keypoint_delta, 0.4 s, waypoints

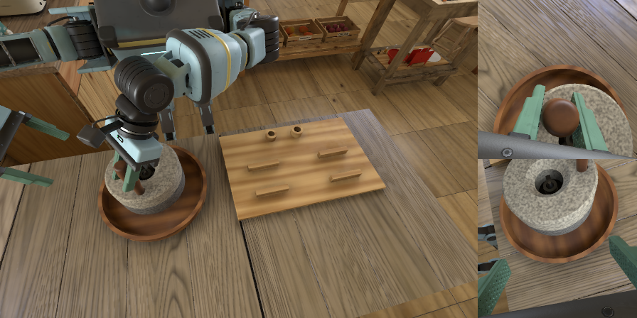R -385 419 269, 59 80 7, 13 -1 -99, 110. L -223 422 218, -38 84 -39, -72 0 70, 28. Base. Camera 634, 3 84 54, 100 -3 0

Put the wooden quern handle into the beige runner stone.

R500500500 L500511500521500480480499519 B500500500
